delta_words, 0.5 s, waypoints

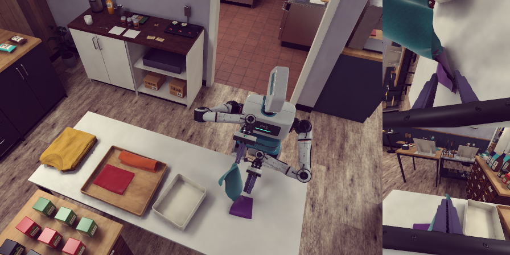R 263 1314 832, -33 47 -82, -93 0 37, 2. L 369 1655 811, -36 53 -77, -25 74 63, 43. Base. Camera 1721, 0 77 64, 100 1 0

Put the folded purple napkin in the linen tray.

R right 0 close 1 L left 21 up 7 near 1 tipaway 7 ccw 5 tipleft 11 close 2 B500500500
